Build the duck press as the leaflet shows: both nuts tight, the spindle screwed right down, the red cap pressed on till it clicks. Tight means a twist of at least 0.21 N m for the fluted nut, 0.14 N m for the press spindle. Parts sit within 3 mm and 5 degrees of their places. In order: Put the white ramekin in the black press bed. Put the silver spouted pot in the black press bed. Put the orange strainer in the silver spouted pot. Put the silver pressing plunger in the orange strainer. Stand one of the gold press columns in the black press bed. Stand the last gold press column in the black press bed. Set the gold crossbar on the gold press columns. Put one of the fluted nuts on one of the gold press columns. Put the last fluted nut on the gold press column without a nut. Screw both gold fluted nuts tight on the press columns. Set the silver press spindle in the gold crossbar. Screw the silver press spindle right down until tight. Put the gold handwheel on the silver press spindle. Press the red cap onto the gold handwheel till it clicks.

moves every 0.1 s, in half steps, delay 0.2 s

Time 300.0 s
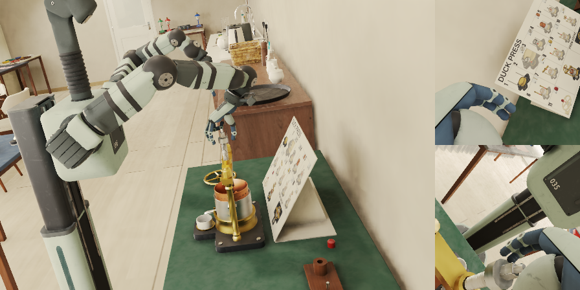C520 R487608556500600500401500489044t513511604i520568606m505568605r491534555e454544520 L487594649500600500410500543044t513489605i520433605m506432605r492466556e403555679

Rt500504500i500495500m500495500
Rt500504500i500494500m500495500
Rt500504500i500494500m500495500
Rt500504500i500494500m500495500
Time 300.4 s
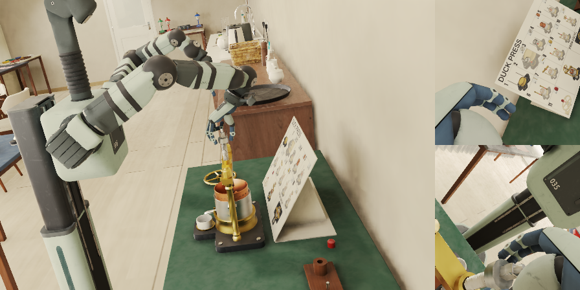C520 R487608556500600500401500489034t513516604i520562606m505563605r491534555e454544520 L487594649500600500410500543044t513489605i520433605m506432605r492466556e403555679

Rt500501500i500494500m500495500
Ri500498499m501500500
Rt500510498i499495498m500497498r500500499
Rt501519495i499491497m500493497r500500497
Rt502525492i498488496m499489496
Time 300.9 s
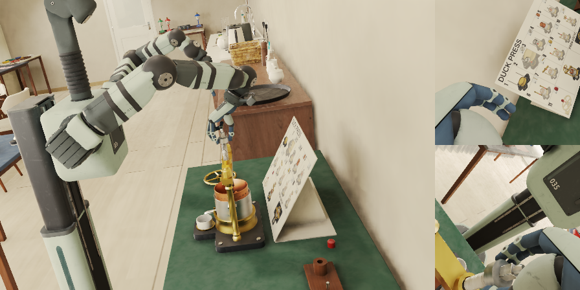C520 R486608556500600500401500489028t513517605i520558606m506559605r491534555e454544520 L487594649500600500410500543044t513489605i520433605m506432605r492466556e403555679

Rt502523493i498487497
R496498498500522500500t502523493i498487496r500500498
R496498498502564499500r500500498
R498500497502594499500r500500498
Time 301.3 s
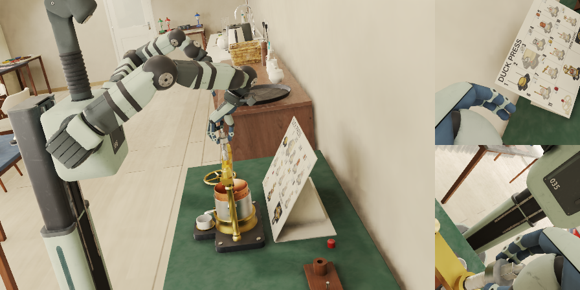C520 R487608556500600499400500492025t513520604i520557605m505557605r491534552e454544518 L487594649500600500410500543044t513489605i520433605m506432605r492466556e403555679

R498500497500604500500
R499498498500602500500r500501498
R499498498500602500500
R499498498502604499500
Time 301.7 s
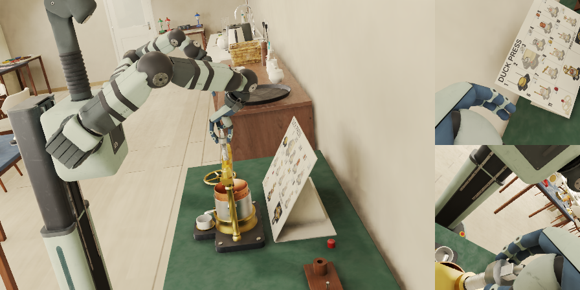C520 R487609556500600500418500557025t512520604i520556605m505558605r491534550e452538501 L487594649500600500410500543044t513489605i520433605m506432605r492466556e403555679

R499500498502604499500r500501498
R499500498502602499500e467480440
R501500497500602500500
R501500497500604500500
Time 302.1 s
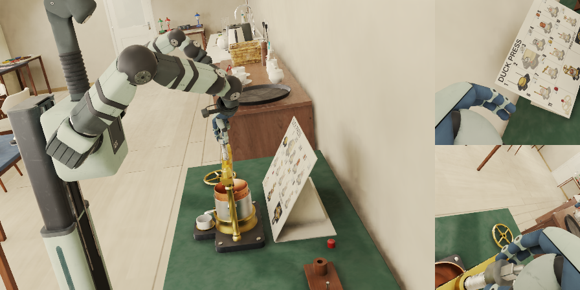C520 R486609556500600500493500600025t512520604i520556605m505558605r491536547e444531485 L487594649500600500410500543044t513489605i520433605m506432605r492466556e403555679

R499500498500604500500
R498500497499602498500
R498500497499602498500
R498500497500604500500
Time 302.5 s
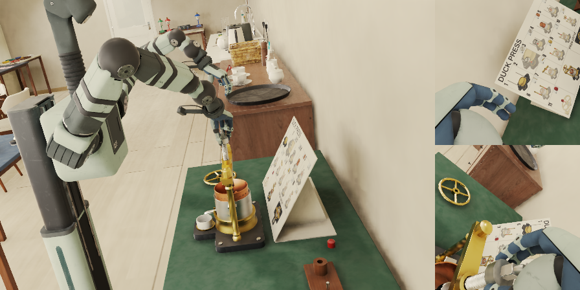C520 R486609556499600500558501581024t512520604i520557605m505558605r491536547e437524487 L487594649500600500410500543044t513489605i520433605m506432605r492466556e403555679

R498500497500604500500
R498500497500602500500
R498500497499604498500e490506616
R497500495499580498500
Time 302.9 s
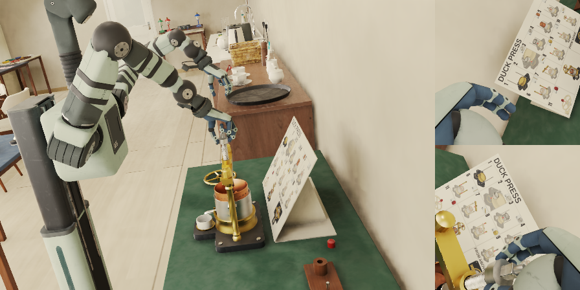C520 R487609556499600500599501516024t513520604i521557605m505558605r491536547e431518510 L487594649500600500410500543044t513489605i520433605m506432605r492466556e403555679

R497500495502540499500
hold
R497498495500500500500
hold
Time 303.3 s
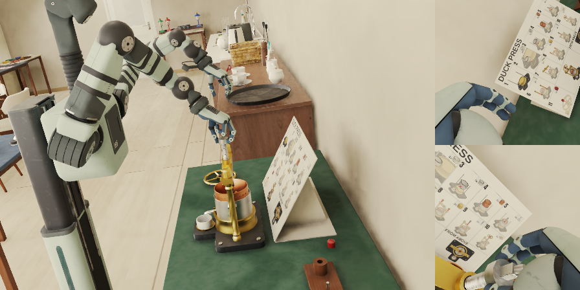C520 R487609557500600500595500470025t513520604i521557605m505558605r491536547e431519520 L487594649500600500410500543044t513489605i520433605m506432605r492466556e403554679

hold
R496498498500498500500t501512497i499493498m500495498
R498500497500496500500t501500500i500500501m500499500
R498500497500490500500t500499500i500501500m500501500
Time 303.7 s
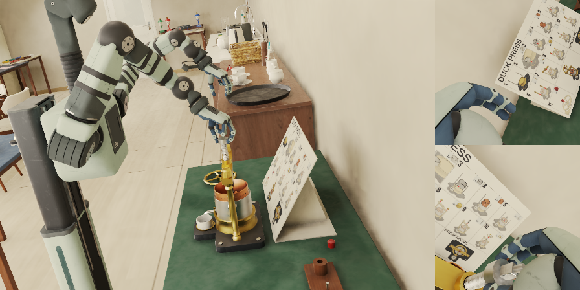C520 R487609556500600500595500470025t513520604i521557605m505558605r491536547e431519520 L487594649500600500410500543044t513489605i520433605m506432605r492466556e403555679

R498500497500478500500
R498500497500446500500t499500500i500501500m500501500
R499500498500416500500t499499500i500501500m500501500
R498498497501402502500t499495500i500505500m500505500
